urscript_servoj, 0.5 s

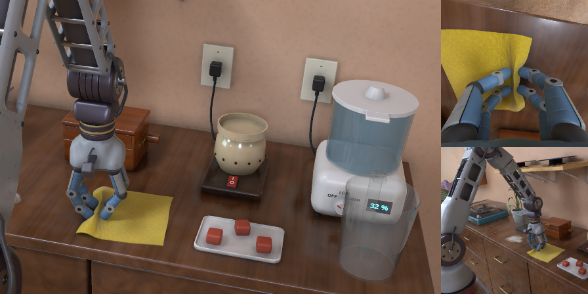R joints -1 28 120 -1 32 -99, 768 5 15, 1 0 -100, -18 98 -1, 11, tips 18 -13 147, 18 14 147, -18 12 147, -18 -14 147. Torso joints 365. Camera -133 -326 650, 88 12 -46, 17 -98 8
servoj([-0.0141, 0.4831, 2.0919, -0.0097, 0.5557, -1.7267])
rq_move(233)
set_thumb([0.018, -0.013, 0.147])
set_index([0.018, 0.014, 0.147])
set_middle([-0.018, 0.012, 0.147])
set_ring([-0.018, -0.014, 0.147])
set_torso([0.365])

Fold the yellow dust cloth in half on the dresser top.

servoj([-0.0139, 0.4872, 2.0920, -0.0016, 0.5531, -1.7339])
rq_move(255)
set_thumb([0.018, -0.004, 0.146])
set_index([0.018, 0.004, 0.147])
set_middle([-0.018, 0.001, 0.146])
set_ring([-0.018, -0.005, 0.147])
